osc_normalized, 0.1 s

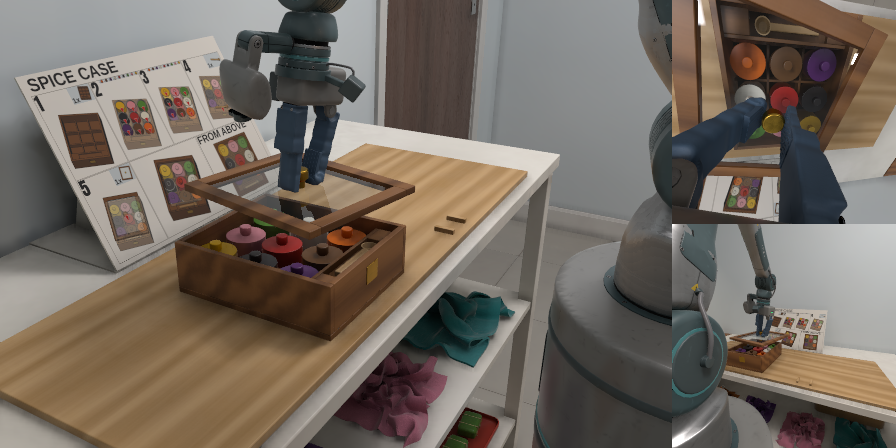R 460 229 952, 0 17 -99, 0 99 17, 23. Base. Camera -175 806 1270, 63 -66 -41, -72 -69 0

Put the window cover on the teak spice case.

[-0.023, 0.032, -0.030, -0.007, -0.009, 0.090, 0.79, 0.000, 0.000, 0.000]
